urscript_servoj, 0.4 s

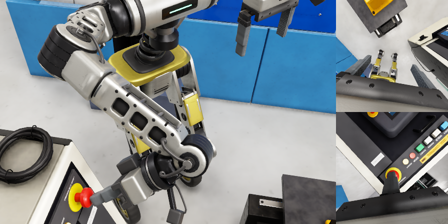R joints -59 146 40 75 92 -115 0, 448 -435 1060, -42 -71 -56, 51 -70 51, 0. L joints 120 6 -76 69 -66 115 -108, 404 -5 1222, 0 0 -100, 0 -100 0, 110. Torso joints 397. Camera 814 -539 1676, -56 40 -72, 57 82 1
servoj([-1.0348, 2.5508, 0.6935, 1.3031, 1.6017, -2.0112, -0.0061]) # right
rq_move(255) # right
servoj([2.0912, 0.1087, -1.3285, 1.2060, -1.1521, 2.0036, -1.8854]) # left
rq_move(0) # left
set_torso([0.397])

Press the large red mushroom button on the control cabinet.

servoj([-1.0235, 2.5270, 0.6849, 1.3316, 1.5945, -2.0041, 0.0020]) # right
servoj([2.0925, 0.1063, -1.3283, 1.2055, -1.1516, 2.0039, -1.8833]) # left
